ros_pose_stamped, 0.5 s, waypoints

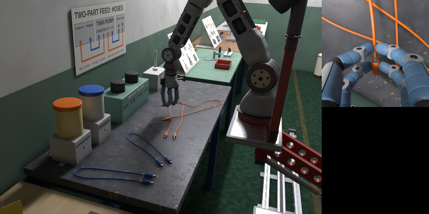R 697 -59 67, 0 0 -100, -72 70 0, 1, tips 18 -9 145, 18 8 145, -18 13 147, -18 -13 147. Base. Camera 277 1305 654, 30 -87 -39, -94 -34 4
pose: {position: {x: 0.6971, y: -0.0594, z: 0.0665}, orientation: {x: 0.389, y: -0.921, z: -0.001, w: 0.002}}
gripper: {position: 0.0015}
thumb: {thumb_x: 0.0184, thumb_y: -0.0093, thumb_z: 0.1453}
index: {index_x: 0.0184, index_y: 0.0082, index_z: 0.1452}
middle: {middle_x: -0.0184, middle_y: 0.0127, middle_z: 0.1466}
ring: {ring_x: -0.0184, ring_y: -0.0128, ring_z: 0.1465}
base: {forward: 0.0000, left: 0.0000, turn_left: 0.000}

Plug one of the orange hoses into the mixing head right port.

pose: {position: {x: 0.7000, y: -0.0962, z: 0.1103}, orientation: {x: 0.236, y: -0.972, z: -0.002, w: 0.000}}
gripper: {position: 0.0000}
thumb: {thumb_x: 0.0184, thumb_y: -0.0064, thumb_z: 0.1444}
index: {index_x: 0.0184, index_y: 0.0033, index_z: 0.1434}
middle: {middle_x: -0.0184, middle_y: 0.0028, middle_z: 0.1437}
ring: {ring_x: -0.0184, ring_y: -0.0030, ring_z: 0.1437}
